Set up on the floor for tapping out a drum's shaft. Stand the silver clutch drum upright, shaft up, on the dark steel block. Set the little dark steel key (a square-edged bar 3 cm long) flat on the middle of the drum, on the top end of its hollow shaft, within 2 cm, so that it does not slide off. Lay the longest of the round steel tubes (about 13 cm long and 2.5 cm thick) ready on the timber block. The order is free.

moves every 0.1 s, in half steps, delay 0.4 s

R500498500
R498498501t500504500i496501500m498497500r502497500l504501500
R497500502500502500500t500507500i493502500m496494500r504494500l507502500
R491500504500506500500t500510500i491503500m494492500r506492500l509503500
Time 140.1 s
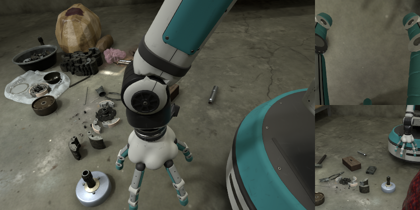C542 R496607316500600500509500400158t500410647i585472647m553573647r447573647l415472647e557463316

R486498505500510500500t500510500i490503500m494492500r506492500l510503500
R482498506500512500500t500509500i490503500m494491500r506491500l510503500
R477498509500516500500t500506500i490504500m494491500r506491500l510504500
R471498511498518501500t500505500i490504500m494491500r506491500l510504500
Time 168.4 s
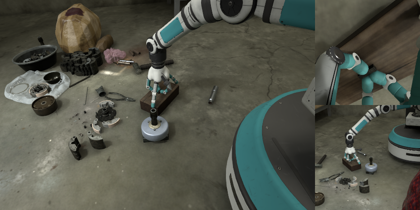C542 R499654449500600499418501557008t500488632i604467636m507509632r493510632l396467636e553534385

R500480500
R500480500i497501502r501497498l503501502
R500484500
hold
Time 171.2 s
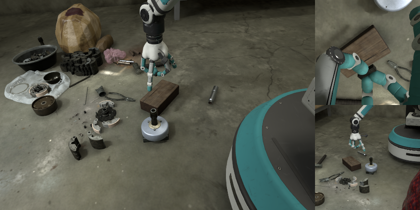C542 R497616430500600500418500557008t500488632i594470643m507509632r493510632l406470643e555492372

R494498445
R492502446
R491506447
R491510452
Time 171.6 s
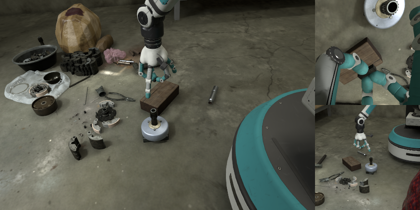C542 R496615416500600500418500557008t500488632i594470643m507509632r493510632l406470643e554485366

R493512453
R496516458
R497520465
R499524471
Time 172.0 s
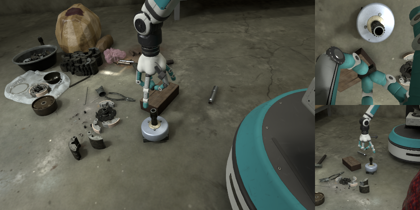C542 R494616405500600500418500557008t500488632i594470643m507509632r493510632l406470643e552483361

R498526477
R500528483
R500526490
R501522494
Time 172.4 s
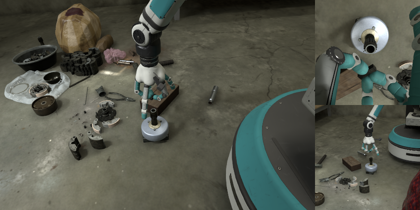C542 R493621397500600500418500557008t500488632i594470643m507509632r493510632l406470643e550484358

R500516497
R500510500
R498506501
hold
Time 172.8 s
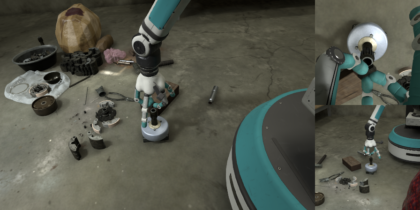C542 R493627394500600500418500557008t500488632i594470643m507509632r493510632l406470643e547487358

hold
hold
R501498502
Rt500502499m499496497
